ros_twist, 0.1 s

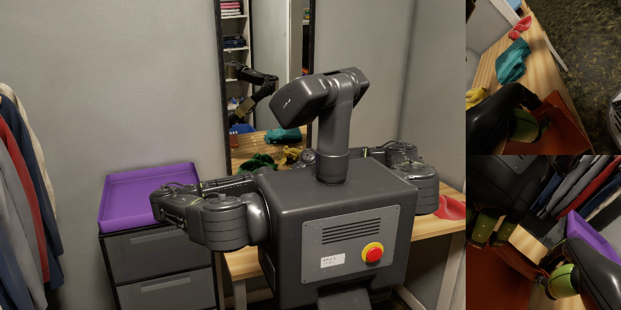R 473 -31 887, -3 24 -97, -12 96 24, 3, tips 16 41 123, 21 58 125, 4 58 125, -12 53 122, -27 55 109. L 332 -50 888, -1 7 -100, -17 98 8, 0, tips 17 -45 122, 19 -62 126, 4 -59 126, -13 -52 122, -28 -54 110. Base. Camera -564 313 1580, 90 -18 -40, -22 -97 -6

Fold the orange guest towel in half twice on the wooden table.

right_twist: {linear: {x: 0.014, y: -0.086, z: -0.060}, angular: {x: 0.00, y: 0.00, z: 0.00}}
right_gripper: {position: 0.000}
right_thumb: {thumb_x: 0.000, thumb_y: 0.000, thumb_z: 0.000}
right_index: {index_x: 0.000, index_y: 0.000, index_z: 0.000}
right_middle: {middle_x: 0.000, middle_y: 0.000, middle_z: 0.000}
right_ring: {ring_x: 0.000, ring_y: 0.000, ring_z: 0.000}
right_little: {little_x: 0.000, little_y: 0.000, little_z: 0.000}
left_twist: {linear: {x: 0.013, y: -0.083, z: -0.065}, angular: {x: 0.00, y: 0.00, z: 0.00}}
left_gripper: {position: 0.000}
left_thumb: {thumb_x: 0.000, thumb_y: 0.000, thumb_z: 0.000}
left_index: {index_x: 0.000, index_y: 0.000, index_z: 0.000}
left_middle: {middle_x: 0.000, middle_y: 0.000, middle_z: 0.000}
left_ring: {ring_x: 0.000, ring_y: 0.000, ring_z: 0.000}
left_little: {little_x: 0.000, little_y: 0.000, little_z: 0.000}
cmd_vel: {linear: {x: 0.000, y: 0.000}, angular: {z: 0.00}}
